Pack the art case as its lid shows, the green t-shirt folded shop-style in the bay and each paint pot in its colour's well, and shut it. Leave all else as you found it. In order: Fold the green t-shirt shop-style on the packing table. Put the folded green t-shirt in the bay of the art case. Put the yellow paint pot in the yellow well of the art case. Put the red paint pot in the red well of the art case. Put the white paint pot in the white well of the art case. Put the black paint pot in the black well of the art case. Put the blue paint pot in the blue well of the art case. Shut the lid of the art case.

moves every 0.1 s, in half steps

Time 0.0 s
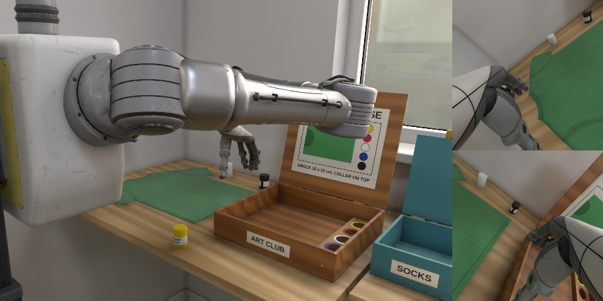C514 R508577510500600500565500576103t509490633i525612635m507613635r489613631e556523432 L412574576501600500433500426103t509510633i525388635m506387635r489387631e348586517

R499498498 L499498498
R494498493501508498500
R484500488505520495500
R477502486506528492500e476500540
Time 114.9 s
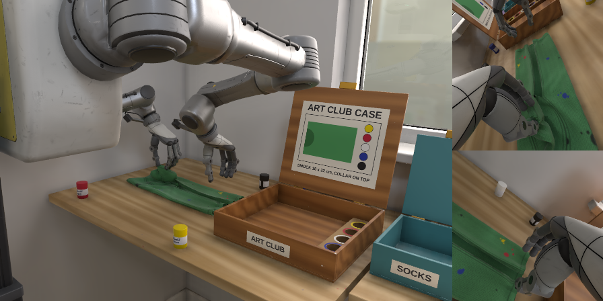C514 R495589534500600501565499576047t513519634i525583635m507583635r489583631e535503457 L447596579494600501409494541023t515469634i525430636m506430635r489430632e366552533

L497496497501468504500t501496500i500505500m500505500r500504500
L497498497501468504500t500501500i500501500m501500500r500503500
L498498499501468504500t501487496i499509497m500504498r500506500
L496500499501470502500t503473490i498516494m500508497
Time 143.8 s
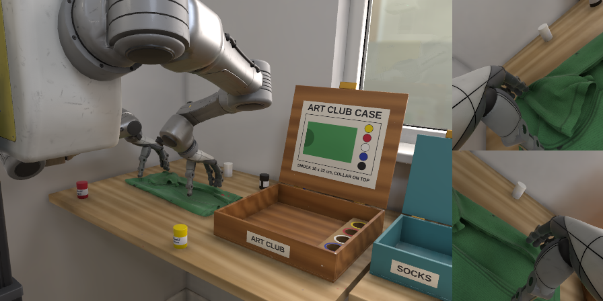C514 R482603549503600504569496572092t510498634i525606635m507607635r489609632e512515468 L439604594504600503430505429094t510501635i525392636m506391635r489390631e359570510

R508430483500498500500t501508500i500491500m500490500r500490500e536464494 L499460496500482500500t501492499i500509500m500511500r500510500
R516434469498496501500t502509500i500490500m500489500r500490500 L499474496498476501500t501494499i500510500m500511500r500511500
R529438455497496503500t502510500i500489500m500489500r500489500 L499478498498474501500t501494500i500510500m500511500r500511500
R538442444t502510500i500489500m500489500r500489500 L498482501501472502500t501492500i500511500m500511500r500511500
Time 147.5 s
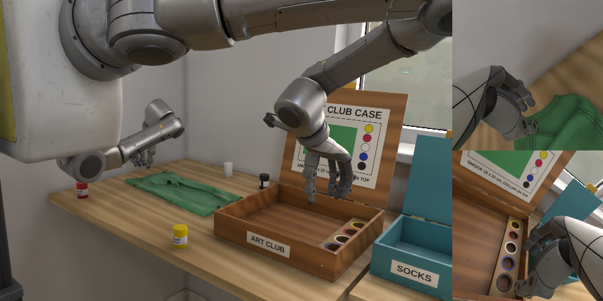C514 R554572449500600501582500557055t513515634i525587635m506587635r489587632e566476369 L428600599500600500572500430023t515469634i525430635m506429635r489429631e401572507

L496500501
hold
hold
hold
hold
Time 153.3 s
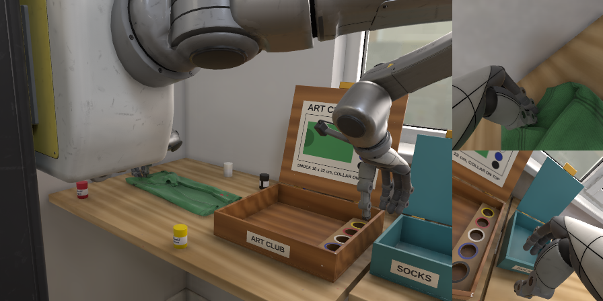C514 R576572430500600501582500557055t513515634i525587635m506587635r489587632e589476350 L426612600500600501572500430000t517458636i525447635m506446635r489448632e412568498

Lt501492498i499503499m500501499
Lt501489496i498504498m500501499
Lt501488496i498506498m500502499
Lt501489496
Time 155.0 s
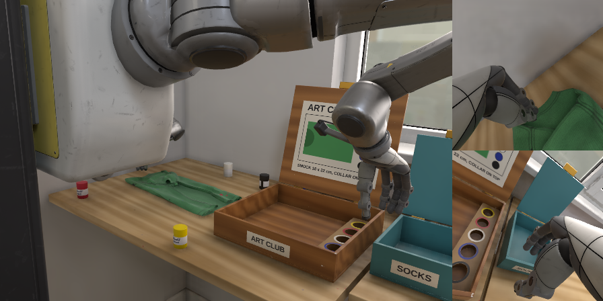C514 R576572430500600501582500557055t513515634i525587635m506587635r489587632e589476350 L427602599500600500572500430000t518455635i525447635m507447635r489447632e413567498

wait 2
Lt501497499
hold
Lt501496499i500498500
Lm500501500
Lt501495499
hold
Lt501497499
Li501497500m500499500
Lt500498499
Lt501496499i500498500m499500500
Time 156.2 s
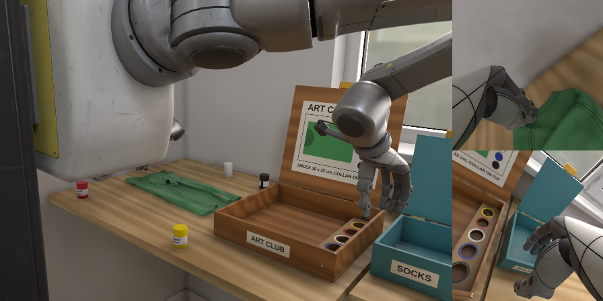C514 R576572430500600501582500557055t513515634i525587635m506587635r489587632e589476350 L427602599500600500572500430000t517456635i524448635m506445635r489445632e413567498

Lt501495499m500501500
Lm500501500
hold
Lt501497499
Li501498500
hold
hold
hold
Lt500497499i500497500
hold
hold
Lt501495499i500498500
hold
hold
Lt501496499i501498500
Lt501497499
hold
Lt500498499i501497500
hold
Lt501497499
Lt501496499i500498500
hold
hold
Lt501495499
hold
Lt501496499
Lt500497499i501498500
Li501497500
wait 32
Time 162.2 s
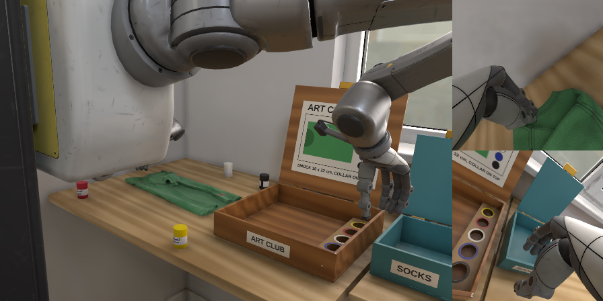C514 R576572430500600501582500557055t513515634i525587635m506587635r489587632e589476350 L427602599500600500572500430000t517456635i525448635m507446635r489445632e413567498

L517488481t500498499i500496501m500499500r500499500
L535480463t499504500i501490502m500493501r500492500
L543480455t498512499i501482501m500486500r500486500
L545486454t498515499i502482500m500484500r500482500
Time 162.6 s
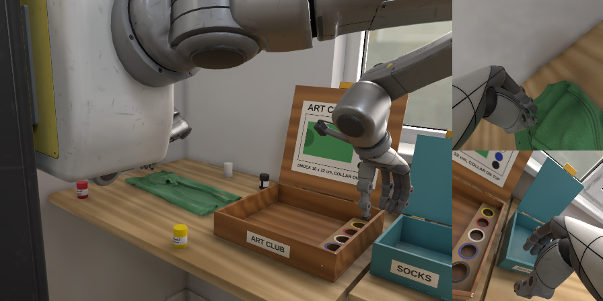C514 R576572430500600501582500557055t513515634i525587635m506587635r489587632e589476350 L435599592500600501572501430009t516463635i525438637m507436635r489435632e416569494

L545492454i500485500m500487500r500488500e521510480
L548498456t499507500i500492499e521508480
L548500456500500500500
L548498456
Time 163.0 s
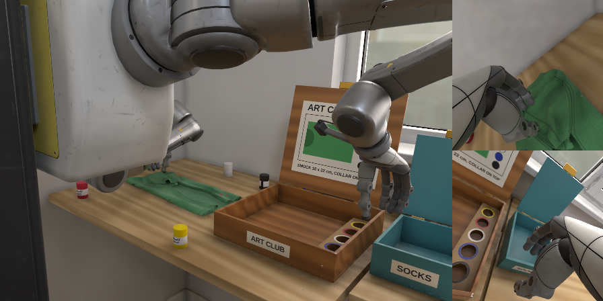C514 R576572430500600501582500557055t513515634i525587635m506587635r489587632e589476350 L445599582500600501572501431029t515472634i525427635m507426636r489426632e421572489

L547498454
L545498454501500502500
L545498454
L546498456
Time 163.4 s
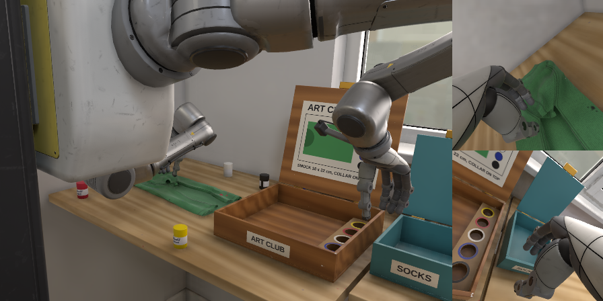C514 R576572430500600501582500557055t513515634i525587635m506587635r489587632e589476350 L456598572499600502572502431030t515473634i525427635m507426636r489426632e427574483

L548498456500500500500
L550500455
L550500455e528498482
L548500457500500500500e527498484
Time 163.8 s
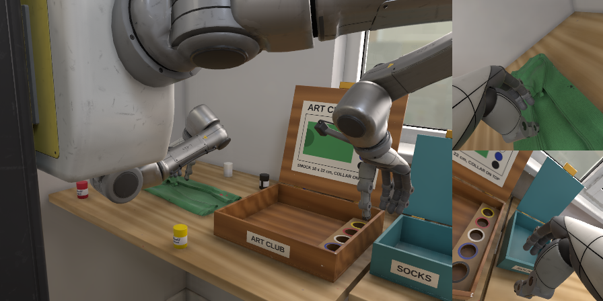C514 R576572430500600501582500557055t513515634i525587635m506587635r489587632e589476350 L467598563499600503572503431030t515473634i525427635m507426636r489426632e433574477

L546502458501500502500e528498482
L546502456
L544502457e524496483
L544502457500500500500e513496494
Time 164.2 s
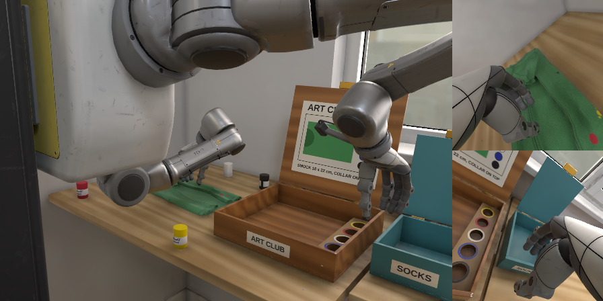C514 R576572430500600501582500557055t513515634i525587635m506587635r489587632e589476350 L478599553497600503572504431030t515473634i525427635m507426636r489426632e438574472

L545502459e511496501
L545502460500500500500e516494500
L548504457e517492501
L549508453e520492497
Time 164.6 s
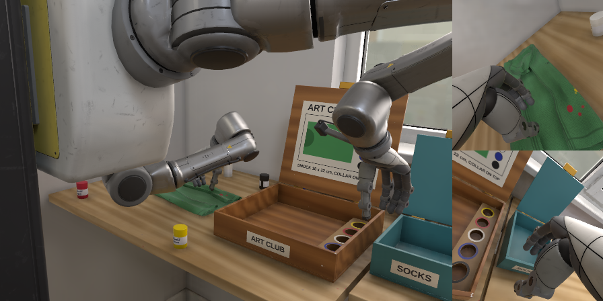C514 R576572430500600501582500557055t513515634i525587635m506587635r489587632e589476350 L489600544497600504572505431030t515473634i525427635m507426636r489426632e441574472

L545518454e522494490
L539528460e518496489
L522540475e499498504
L506548490e490502509
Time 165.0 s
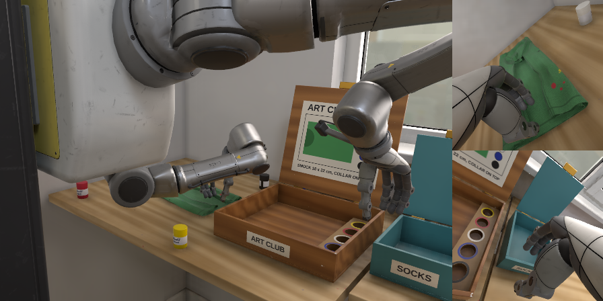C514 R576572430500600501582500557055t513515634i525587635m506587635r489587632e589476350 L496607537497600504572505431030t515473634i525427635m507426636r489426632e443573470

L496538501e493502506
L494522502
L498510501
L498508499
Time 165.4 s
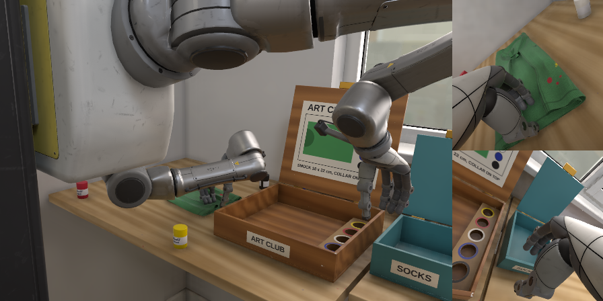C514 R576572430500600501582500557055t513515634i525587635m506587635r489587632e589476350 L496611537497600504572504431029t515472634i525427635m507426636r489426632e441574470

L496510499
hold
L496508501
hold
Lt500499500i500502500m500502500r500502500
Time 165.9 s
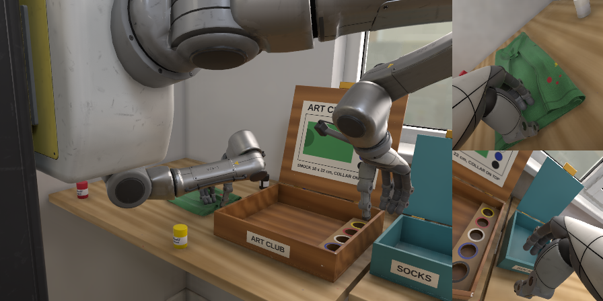C514 R576572430500600501582500557055t513515634i525587635m506587635r489587632e589476350 L496611537498600503572504431029t515472634i525427635m507426636r489426632e441574470

Lt501495500i500505500m500506500r500506500
hold
L496506501i500505500m500506500r500506500
Lt501496500i500505500m500506499r500506500
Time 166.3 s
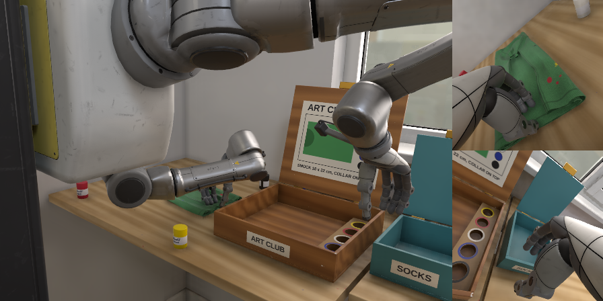C514 R576572430500600501582500557055t513515634i525587635m506587635r489587632e589476350 L496611537498600503572504431020t515469634i525432635m507433636r489433632e441574470

Lt501496500i500505500m500506499r500506500
Li500505500m500506500r500506500
Lt501495500i500505500m500505500r500506500
Li499506500m500505500r500506500
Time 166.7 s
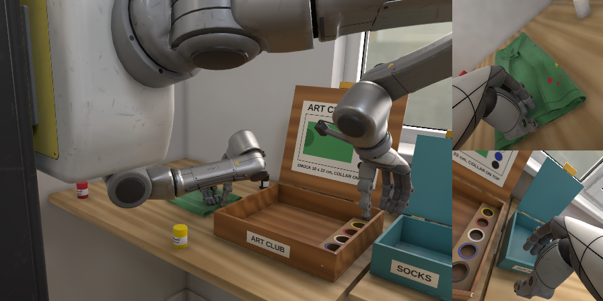C514 R576572430500600501582500557055t513515634i525587635m506587635r489587632e589476350 L496611537498600503572504431011t516466634i525438636m507440635r489441632e441574470

Lt501495500i499506500m500505500r500506499
Lt501495500i500506500m500505500r500506499
Lt501495500i500506499m500505500r500505500
Lt501494500i500507499m500506500
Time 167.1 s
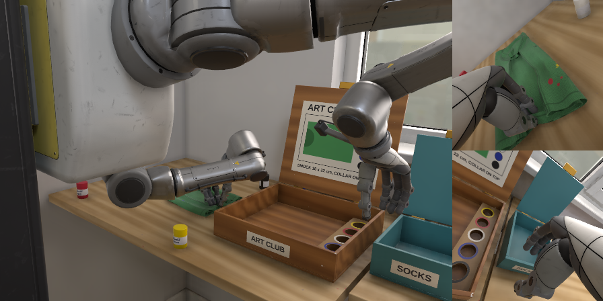C514 R576572430500600501582500557055t513515634i525587635m506587635r489587632e589476350 L496611537498600504572504431001t516462635i525445636m507445636r489447632e441574470

Lt501494500
Lt501495499i499502500m500502499
Lt501489497i499505499m499504498
Lt502485495i498507497m499505497
